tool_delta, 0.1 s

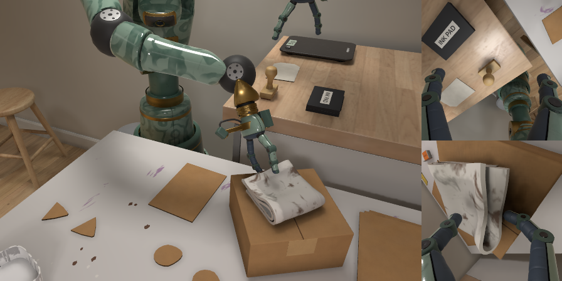R 96 369 463, 28 79 -55, -36 62 70, 40, tips 0 -34 96, 0 16 97. L 173 193 674, 0 100 0, -93 0 -37, 83, tips 0 50 96, 0 -49 97. Camera 477, 0 56 83, 100 -1 0

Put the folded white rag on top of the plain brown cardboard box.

R500511488500500500499t500499500i500500500 L500500500500500500500
